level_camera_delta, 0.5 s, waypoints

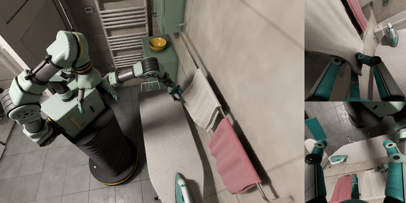R -247 493 401, 0 100 0, 58 0 81, 142, tips 0 -82 147, 71 41 147, -71 41 147. L 173 818 613, 54 9 -84, -84 4 -54, 0, tips 0 8 147, 6 -6 148, -5 -6 148. Camera 2005, -4 80 60, 100 4 0

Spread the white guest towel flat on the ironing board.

R501500500500500500500 L417440510510496501540t500471480i467521469m533522469
